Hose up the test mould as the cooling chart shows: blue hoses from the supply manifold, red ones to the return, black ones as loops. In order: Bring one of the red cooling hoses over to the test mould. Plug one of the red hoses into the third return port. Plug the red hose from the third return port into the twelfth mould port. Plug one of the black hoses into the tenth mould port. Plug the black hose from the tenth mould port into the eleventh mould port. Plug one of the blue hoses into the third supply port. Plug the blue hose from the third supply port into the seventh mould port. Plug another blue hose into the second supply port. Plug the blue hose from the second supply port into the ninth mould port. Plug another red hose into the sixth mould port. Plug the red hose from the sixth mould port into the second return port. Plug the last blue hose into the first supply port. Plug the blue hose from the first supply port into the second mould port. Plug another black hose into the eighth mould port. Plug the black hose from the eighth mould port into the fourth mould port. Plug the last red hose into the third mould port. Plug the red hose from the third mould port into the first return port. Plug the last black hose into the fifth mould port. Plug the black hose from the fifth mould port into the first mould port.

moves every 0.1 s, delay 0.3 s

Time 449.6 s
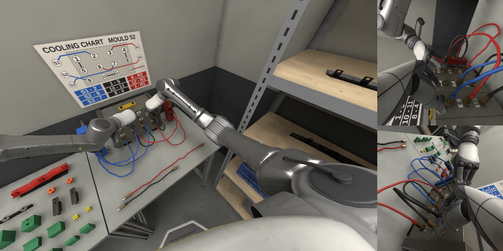C547 R440632392476592532417497444003t517536622i519562623m507549567r489547560e528602331 L414626372464567565427523435010t517468622i518430624m507453580r489456571e359554269

Rr500497507
Rm500500506r500497507
Rt500502500i500498500m500499508r500499507
Rt501505500i500495500
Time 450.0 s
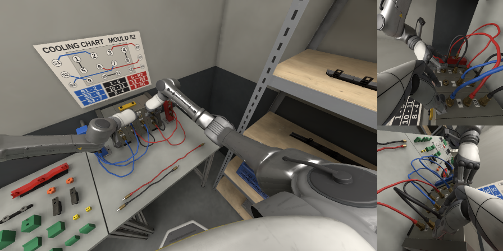C547 R440633392476592532417497444007t517534622i518565623m507548569r489546561e528602331 L414625372464567565427523435010t517468622i518430624m507453580r489456571e359554269

Rt501505500
R501499498t500502500i500495500
Ri500499500
Rt501505498i501496498m500500499r500500499
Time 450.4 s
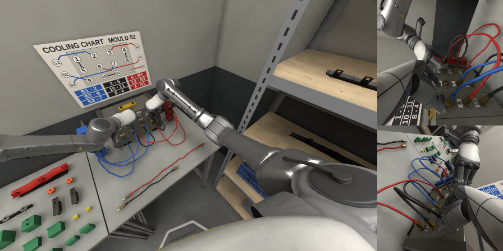C547 R440633392476592532417497444003t517536622i519564624m507547579r489543571e528602331 L414625372464567565427523435010t517468622i518430624m507453580r489456571e359554269

Rt501510497i502492496m500500497r500500497
Rt501512496i502490495m500500496
Rt501511496i502490495r500500497
Rt501511496m500500497r500500497
Rt501511496m500500497r500500497
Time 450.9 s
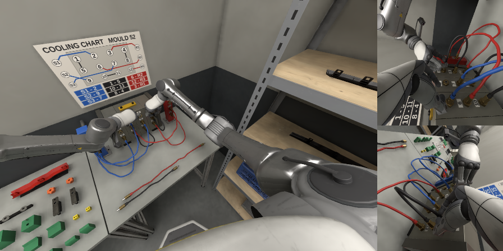C547 R440633392476592532417497444000t518539622i519561624m507547579r489544570e528602331 L414626372464567565427523435010t517468622i518430624m507453580r489456571e359554269

Rt501511496i501490495m500500497r500500497
Rt501511496m500500497r500500497
hold
Rt501511496m500500497r500501497
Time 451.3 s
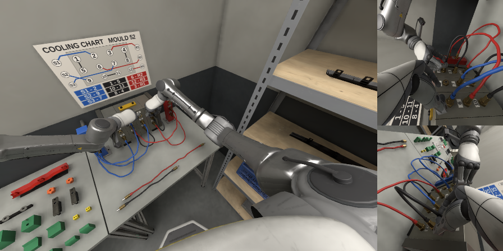C547 R440633392476592532417497444000t518539622i520561624m507547574r489544566e528602331 L414626371464567565427523435010t517468622i518430624m507453580r489456571e359554269

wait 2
R501499499t502517493i503484491m500502499r499502499
R500498500t503523489i505479486
R500498501t503524489i504478486m500501499
R499497500t502523489r500500499
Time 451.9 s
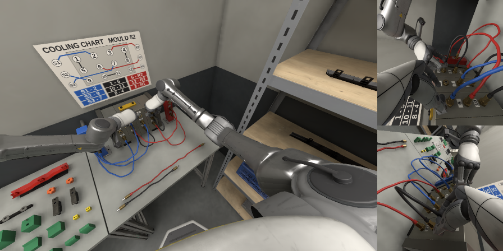C547 R440633391476592532417497444000t518539622i519561623m507547570r489545562e528602331 L414625372464567565427523435010t517468622i518430624m507453580r489456571e359554269

R499497501t502523489m500500499
R498498502t503524489
R498498503t503524489
R497498503t503524489
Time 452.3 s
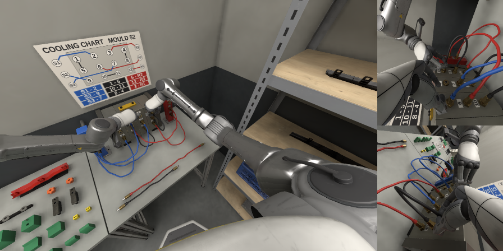C547 R440632392476592532417497444000t518540622i519560623m507548569r489546561e527602331 L414625372464567565427523435010t517468622i518430624m507453580r489456571e358554270

R497498504t503524489
R496498504t503524489
R496497504t503524489
R496498504t503524489
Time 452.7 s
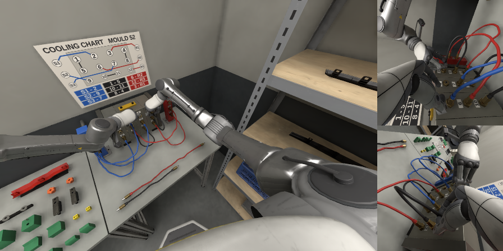C547 R439632393476592531417497444000t518540622i519560623m507548568r489546560e527601332 L414625372464567565427523435010t517468622i518430624m507453580r489456571e358554270

R496498504t503524489
R496498504t503524489
Rt503524490
Rt503524490
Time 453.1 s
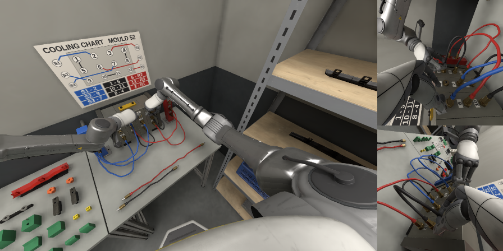C547 R439632394476592531417497444000t518540622i519560623m507548568r489546560e526600332 L414625372464567565427523435010t517468622i518430624m507453580r489456571e358554270

Rt503524490
Rt503524489
Rt503524489
Rt503524489
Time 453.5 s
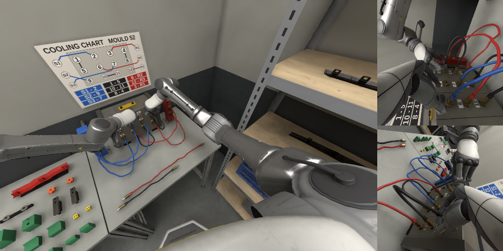C547 R438632394476592531417497444000t518540622i519560623m507548568r489546560e525599333 L414625372464567565427523435010t517468622i518430624m507453580r489456571e358554271

Rt503524490
R497497503t503524490
R498497502t503524490
R499497501t503524489
R500497500t503524489
R500497499t503524489
R501497497t503524489
R502498496t503524489
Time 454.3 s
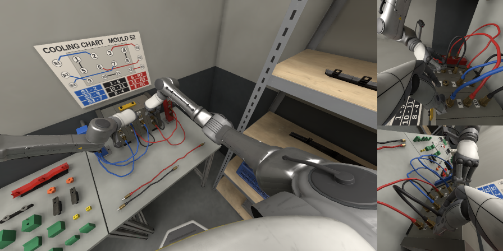C547 R439632394476592531417497444000t518540622i519560623m507548568r489546560e526600332 L414625372464567565427523435010t517468622i518430624m507453580r489456571e358554270

R503498496t503524489
R504498495t503524489
Rt503524489
Rt503524489
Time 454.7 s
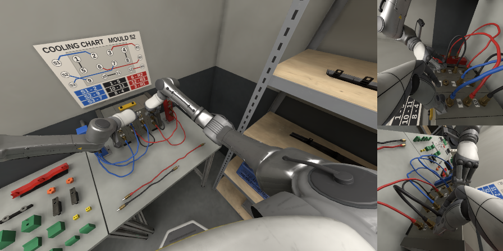C547 R439632393476592532417497444000t518540622i519560623m507548568r489546560e527601331 L414626372464567564427523435010t517468622i518430624m507453580r489456571e359554269

Rt503524488
Rt503524488i505478486
Rt503524488
Rt503524488
Rt503524488
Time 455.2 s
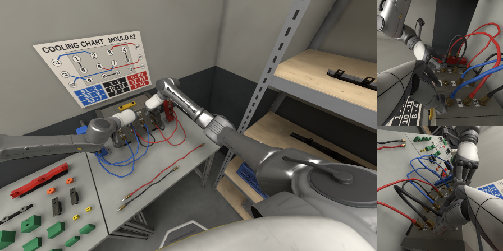C547 R440632392476592532417497444000t518540622i519561623m507548568r489546560e528601331 L414626371464567564427523435010t517468622i518430624m507453580r489456571e359553269

Rt503524488
R503498497t502521490i504480488m500500501r500500501
R501498499t501510495i502491494m500499505r500499505
Rt499498499i499503499m500499509r500499506
R501498499t499493500i499508500m499501508r501497508
Rt499492500i499508501m500500502r501498507
Rm500500502r500499505
